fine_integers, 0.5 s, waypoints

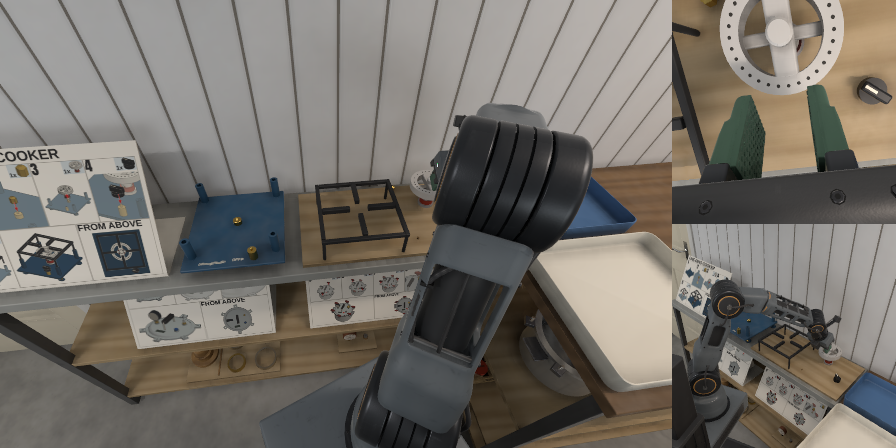R 409 -357 940, 44 -16 -88, -34 -94 0, 34. Base. Head -27 47. Camera 11 130 1407, 61 -31 -73, -45 -89 0
40896,-35719,94016,29283,-5218,7258,3383,0,0,0,-4708,8190

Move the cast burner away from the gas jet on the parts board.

46453,-37859,91469,29284,-5202,7249,3383,0,0,0,-4706,8187
